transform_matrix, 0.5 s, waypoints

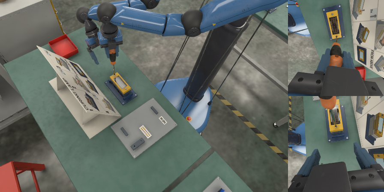R 511 -294 953, 0 57 -82, 100 0 0, 92. L 518 -201 1075, 0 0 -100, 91 -40 0, 31. Base. Camera 844 347 1824, -35 -34 -88, -76 65 5
right matrix: 0.004 1.000 -0.002 0.511 0.819 -0.002 0.574 -0.294 0.574 -0.004 -0.819 0.953; gripper: 0.092
left matrix: 0.404 0.915 -0.002 0.518 0.915 -0.404 -0.002 -0.201 -0.003 -0.001 -1.000 1.075; gripper: 0.031
base: 0.000 0.000 0.000

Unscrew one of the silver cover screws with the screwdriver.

right matrix: 0.005 1.000 -0.003 0.512 0.819 -0.002 0.574 -0.294 0.574 -0.005 -0.819 0.952
left matrix: 0.384 0.923 -0.006 0.518 0.923 -0.384 0.000 -0.201 -0.002 -0.006 -1.000 1.077; gripper: 0.000
